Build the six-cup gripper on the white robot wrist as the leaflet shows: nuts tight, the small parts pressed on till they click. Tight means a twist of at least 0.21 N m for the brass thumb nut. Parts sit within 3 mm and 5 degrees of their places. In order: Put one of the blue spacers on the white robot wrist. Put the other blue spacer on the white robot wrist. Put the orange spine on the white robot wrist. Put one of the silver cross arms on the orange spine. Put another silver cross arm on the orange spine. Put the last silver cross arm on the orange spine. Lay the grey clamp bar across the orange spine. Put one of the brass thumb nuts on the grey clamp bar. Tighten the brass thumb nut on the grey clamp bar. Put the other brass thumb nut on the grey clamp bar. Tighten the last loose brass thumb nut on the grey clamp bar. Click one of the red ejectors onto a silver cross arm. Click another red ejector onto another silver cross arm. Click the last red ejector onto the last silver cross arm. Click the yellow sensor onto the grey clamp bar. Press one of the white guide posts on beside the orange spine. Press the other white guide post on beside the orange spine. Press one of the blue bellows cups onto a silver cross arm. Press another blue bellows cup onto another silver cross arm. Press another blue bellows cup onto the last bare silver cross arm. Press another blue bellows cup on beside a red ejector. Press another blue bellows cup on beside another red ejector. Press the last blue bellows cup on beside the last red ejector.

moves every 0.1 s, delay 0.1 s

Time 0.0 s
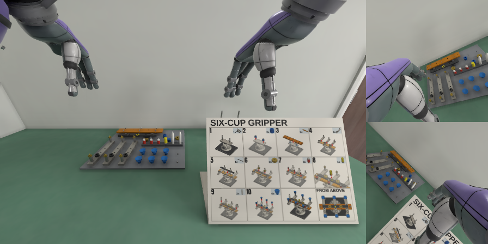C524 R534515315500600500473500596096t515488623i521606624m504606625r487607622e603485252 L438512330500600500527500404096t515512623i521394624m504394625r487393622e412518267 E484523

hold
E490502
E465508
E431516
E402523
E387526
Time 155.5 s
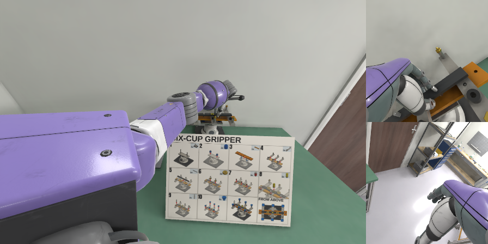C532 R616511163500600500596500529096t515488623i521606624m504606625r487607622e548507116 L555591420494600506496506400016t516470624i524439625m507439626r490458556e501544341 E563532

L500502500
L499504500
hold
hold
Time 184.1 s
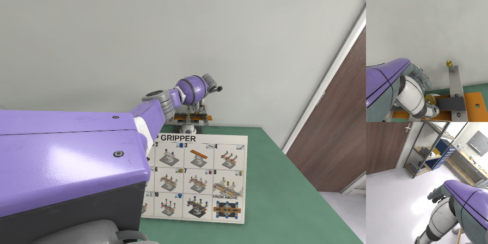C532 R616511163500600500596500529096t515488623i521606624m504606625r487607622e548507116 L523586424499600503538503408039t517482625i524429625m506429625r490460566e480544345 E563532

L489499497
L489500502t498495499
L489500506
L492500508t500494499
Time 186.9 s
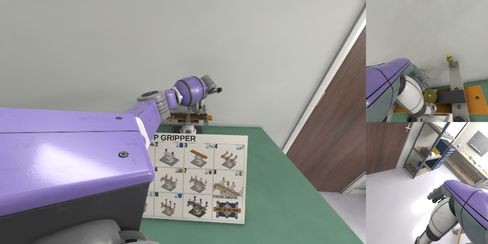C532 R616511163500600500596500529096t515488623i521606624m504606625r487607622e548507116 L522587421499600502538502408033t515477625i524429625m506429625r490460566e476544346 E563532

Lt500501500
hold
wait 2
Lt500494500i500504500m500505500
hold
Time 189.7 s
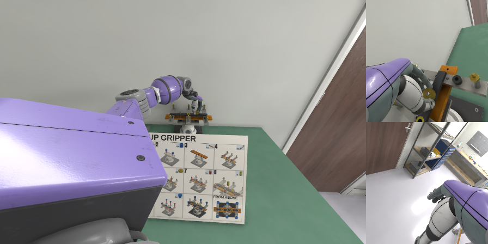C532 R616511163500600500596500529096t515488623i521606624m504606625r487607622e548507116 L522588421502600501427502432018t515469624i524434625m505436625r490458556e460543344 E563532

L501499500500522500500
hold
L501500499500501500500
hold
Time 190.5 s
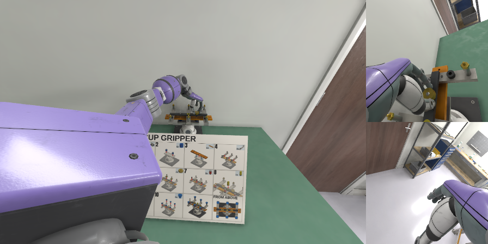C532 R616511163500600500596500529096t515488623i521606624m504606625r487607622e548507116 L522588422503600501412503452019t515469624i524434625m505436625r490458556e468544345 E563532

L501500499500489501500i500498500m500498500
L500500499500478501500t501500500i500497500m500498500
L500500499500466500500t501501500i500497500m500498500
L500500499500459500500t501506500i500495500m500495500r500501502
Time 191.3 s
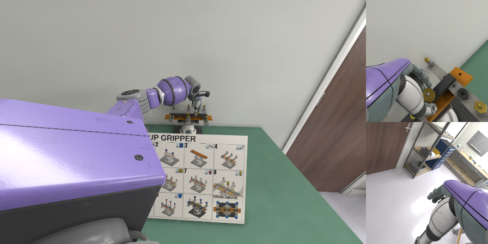C532 R616511163500600500596500529096t515488623i521606624m504606625r487607622e548507116 L522588421501600502479502402034t515478624i524429625m506429625r490459561e460543345 E563532

L501499500500451500500t500499500
L501501500500450501500r500500502
L501500501500451501500
L501500499500462501500
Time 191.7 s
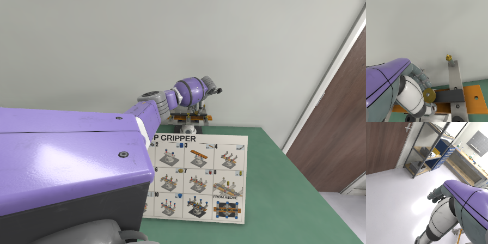C532 R616511163500600500596500529096t515488623i521606624m504606625r487607622e548507116 L523588422500600502546502411033t515477624i523429625m506429625r490460566e476544346 E563532

L500500498500481501500
L499500498500494501500
hold
L500501500
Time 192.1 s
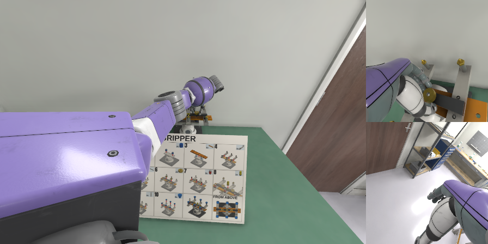C532 R616511163500600500596500529096t515488623i521606624m504606625r487607622e548507116 L523588421499600502568503426033t515477624i523429625m506429625r490460566e491544344 E563532

hold
hold
Lt500495500i500505500m501505500
L500500500
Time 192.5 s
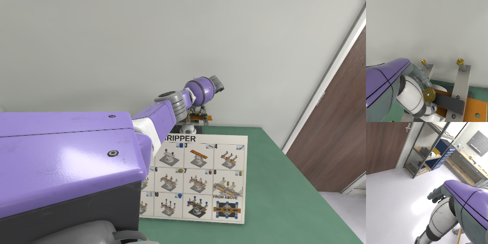C532 R616511163500600500596500529096t515488623i521606624m504606625r487607622e548507116 L523588421498600502567503426033t515477624i523429625m506429625r490460566e491544344 E563532

Lt500495500i500505500m500505500
Lt500496500m500505500
Lt500496500i500499500m500501500
Lt500494498i500504499m500503498
Lt502481494i499511497m499509496r500500497
Lt503470487i498517494m499516493
L500500500499503500500t504468486i497518494m499516493r500500497
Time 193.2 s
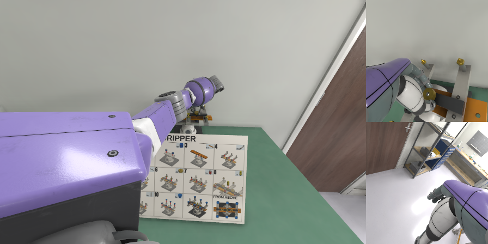C532 R616511163500600500596500529096t515488623i521606624m504606625r487607622e548507116 L523588421498600502567503426021t515470624i524434625m506435625r490460565e491544344 E563532

L500500500499509500500t504468486i497518494m499516493r500500497
L500500501500522500500
L499500501500539500500r500500497e446499506
L499500500500551500500r500500497
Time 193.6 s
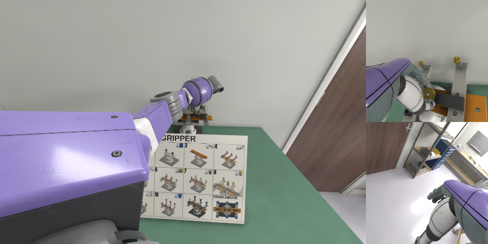C532 R616511163500600500596500529096t515488623i521606624m504606625r487607622e547507116 L523588421498600502556502417019t515469624i523434625m505437625r490460561e484545345 E563532

L499500500499555499500
L500499500500544499500i498519494m501514494r500499498
L500499500500524499500
hold
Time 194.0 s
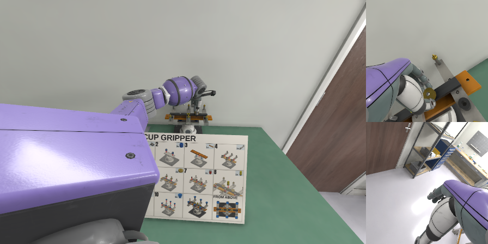C532 R616511163500600500596500529096t515488623i521606624m504606625r487607622e548507116 L522588421499600502490502401018t516469624i523434625m505438624r490459558e464543345 E563532

Lt501468486r500499499
hold
L501500500500509500500
L501500500500526500500i498519493r499499499
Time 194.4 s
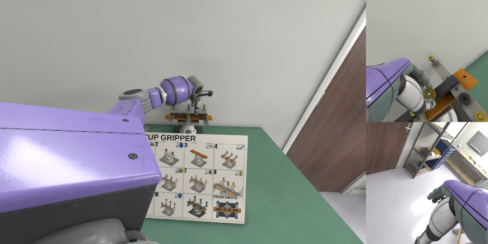C532 R616511163500600500596500529096t515488623i521606624m504606625r487607622e548507116 L522588421500600502484502401018t516469624i523434626m506437625r490458557e462542345 E563532

L500500500499538500500
L501500500499542499500
L501500500500544499500
L500500500500544500500
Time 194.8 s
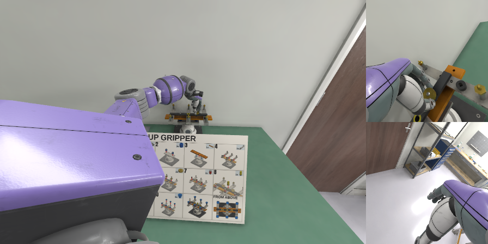C532 R616511163500600500596500529096t515488623i521606624m504606625r487607622e548507116 L522588421501600501442501419018t516469624i524435625m506437625r489457556e460542344 E563532

L501500500500535500500
L501500499500519499500
hold
hold
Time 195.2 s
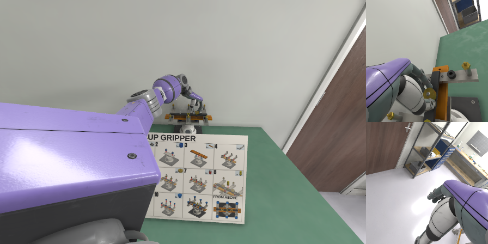C532 R616511163500600500596500529096t515488623i521606624m504606625r487607622e547507116 L522588422503600500412503453018t516469624i524435625m506438625r489457556e469544345 E563532

L501499498500500501500
hold
hold
hold
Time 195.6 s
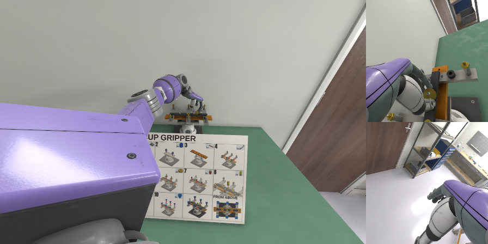C532 R616511163500600500596500529096t515488623i521606624m504606625r487607622e548507116 L522588422503600500411503454018t516469624i524435625m506438625r489457556e469544345 E563532

L501500498500499501500t500483494i499510497m500507497
L501500498500496501500t500501500i500501500m500501500
L501499498500493501500i500499500m500499500
L501500499500489500500t500501500i500498500m500499500
L501500499500478501500t501501500i500498500m500498500
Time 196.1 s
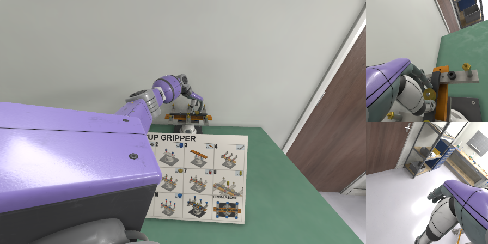C532 R616511163500600500596500529096t515488623i521606624m504606625r487607622e548507116 L522588422502600501414502449022t515472624i524434626m506436625r489457556e467544345 E563532

L501500499500466501500t501501500i500497500m500498500
L501500498500458500500t501505500i500495500m500494500r500502504
L500500499501456500500t500505500i500497500m501494500r500501505e494494499
L500500500501454500500t500503500i500499500r501501505
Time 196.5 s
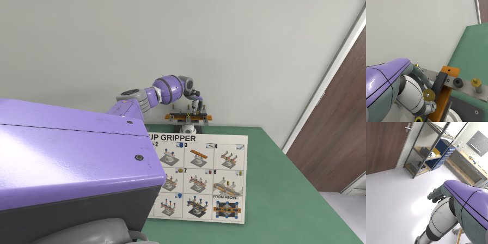C532 R616511163500600500596500529096t515488623i521606624m504606625r487607622e548507116 L523588421501600501443501418028t515475624i524430626m506433625r489458557e460543345 E563532

L501499500501452500500m500499500r501501505
L501501499500451500500r500501505
L501500500500452501500r500501504
L501500500500452501500
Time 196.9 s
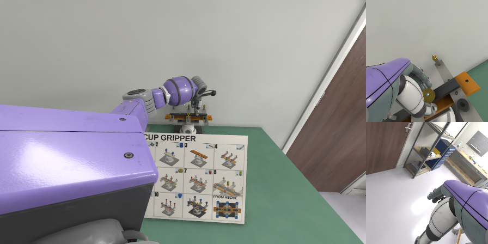C532 R616511163500600500596500529096t515488623i521606624m504606625r487607622e548507116 L523588421500600502506502400034t515478624i524429626m506429625r490459564e467543345 E563532

L501501500500453501500
L501501499500463501500
L501501498500481501500
L499500499500494501500
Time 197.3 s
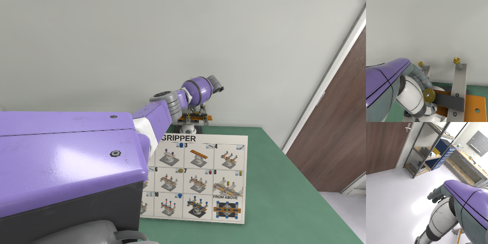C532 R616511163500600500596500529096t515488623i521606624m504606625r487607622e547507116 L523588421499600502563502423034t515478624i524429626m506429625r490460566e489544344 E563532

hold
hold
hold
Lt500495500i500506500m500505500
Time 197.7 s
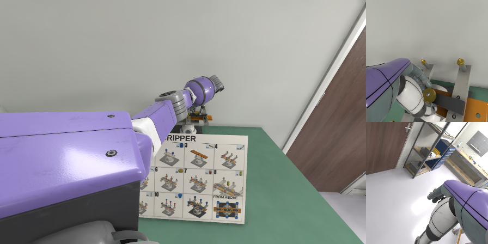C532 R616511163500600500596500529096t515488623i521606624m504606625r487607622e548507116 L523588421498600502568502426034t515478624i524429626m506429625r490460566e492544344 E563532

hold
Lt500495500i500506500m500505500
Lt500496500i500501500m500505500
Lt499496500m500505500
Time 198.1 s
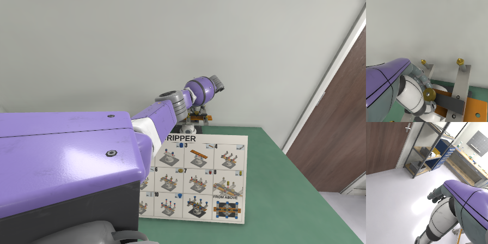C532 R616511163500600500596500529096t515488623i521606624m504606625r487607622e548507116 L523588421498600502567503426025t516473624i524434626m506434625r490460566e491544344 E563532

Lt500495499i499506499m500503499
Lt501483495i498512497m500508496r500500498
Lt502476491i498515495m500512494r500500497
L500501500500503500500r500500497
L500500500500509500500t503478492r500500497
L500500500500522500500r500500497e465500505
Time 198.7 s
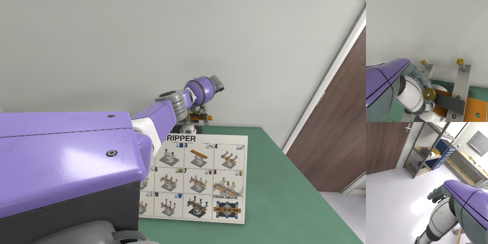C532 R616511163500600500596500529096t515488623i521606624m504606625r487607622e548507116 L523588421498600502566503425019t514470624i524435625m506436625r490460563e491544344 E563532

L500500500500539500500t503476491i497514495r500500497
L501500500499551499500t502473489i497516494m500511495r500499497
L501500500499557499500t501470487i497518493m500512494r500499497
L502499500500544499500t499469486i498520493
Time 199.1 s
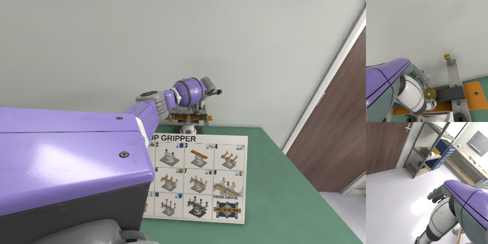C532 R616511163500600500596500529096t515488623i521606624m504606625r487607622e548507116 L522588421498600502523502403019t519470624i523434625m506438624r490459559e472544346 E563532

L502499500501523499500r500499498
Lt497470487i498521493m499511495
hold
Lr500499499
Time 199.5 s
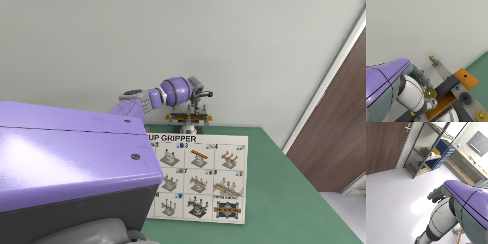C532 R616511163500600500596500529096t515488623i521606624m504606625r487607622e548507116 L522588421500600503484503401018t520469624i524434626m506439624r490458557e462543345 E563532

L503500499499510500500
L503500499499528500500
L502500500500538500500t496470487
L502499500500526499500
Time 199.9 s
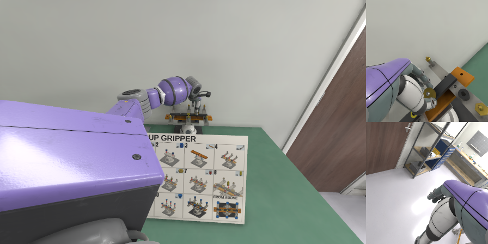C532 R616511163500600500596500529096t515488623i521606624m504606625r487607622e548507116 L522588421500600502467502406017t520469623i525435626m504439624r490457556e460543344 E563532

L502499500500511499500
hold
Lt494470487
L502499499500504500500
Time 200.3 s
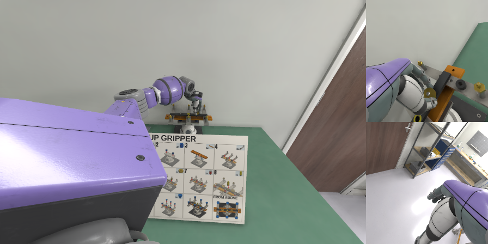C532 R616511163500600500596500529096t515488623i521606624m504606625r487607622e548507116 L522588422501600502446503416017t520469623i525435626m504439624r490457556e459542344 E563532

L502500499499516500500t493470487
L502500499499529500500
L502499500499536500500t492470487m502510496
L502499499500534500500
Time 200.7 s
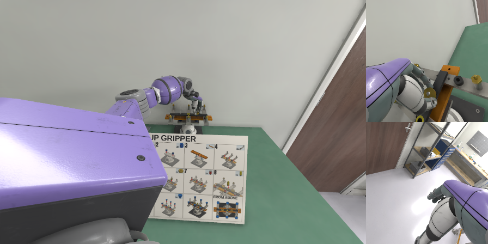C532 R616511163500600500596500529096t515488623i521606624m504606625r487607622e548507116 L522588422501600502430502428017t520469623i525435626m504439624r490457556e461543344 E563532

L503500498500522500500
Lt490470486m501508496
L503500497499503500500
hold
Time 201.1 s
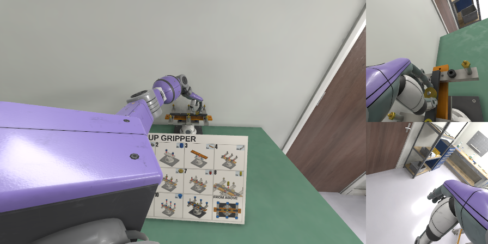C532 R616511163500600500596500529096t515488623i521606624m504606625r487607622e548507115 L522588422502600502412503453017t520469624i525435626m505440624r490457556e469544345 E563532

hold
Lt493478491i497515495m500505497
Lt497493498i499504499m500502499
Lt500501500i500499500m500499500
Lt500501500i500499500m501498500
Lt499501500i500498500m501497500
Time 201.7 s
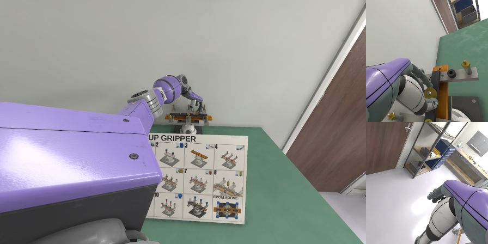C532 R616511163500600500596500529096t515488623i521606624m504606625r487607622e548507115 L522588422502600502412503453020t522471624i525433626m504440624r490457556e469544345 E563532

L502500497t499502500i500498500m501497500
Lt497506500i500495500m501492501r500501502
Lt496507500m501490501r500501505
Lt495505500i499497499r500501505
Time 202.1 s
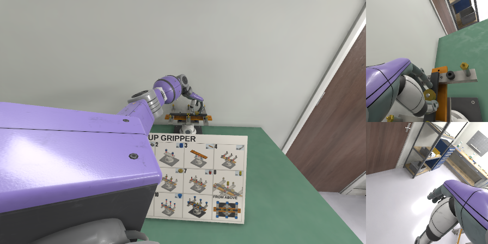C532 R616511163500600500596500529096t515488623i521606624m504606625r487607622e548507116 L522588422502600501411503454030t520476624i525429626m506433624r490458557e469544346 E563532

Lm500497500r500501506
L499498500t498500500r500501505
L498487500500499500500m500501500r500501504
L496475501500498500500
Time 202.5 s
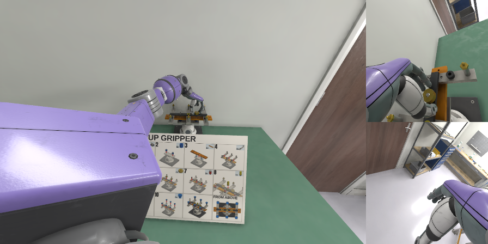C532 R616511163500600500596500529096t515488623i521606624m504606625r487607622e548507116 L522587422502600501411502454037t515479624i524427625m506427625r490459564e469544346 E563532

L492463499501497500500
L485457494500494500500r500500501e475484498
L472463487500488500500e453486493
L461476482499483500500e441487486
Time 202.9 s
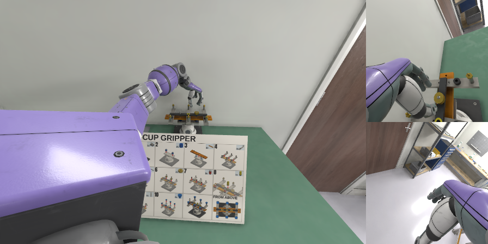C532 R616511163500600500596500529096t515488623i521606624m504606625r487607622e547507116 L518572420502600502415503448036t515479624i524427625m506428625r490460566e464539345 E563532

L456491479499481500500e438486480
L456504478499481500500e442484476
L456514477499481500500
L456517478499481500500
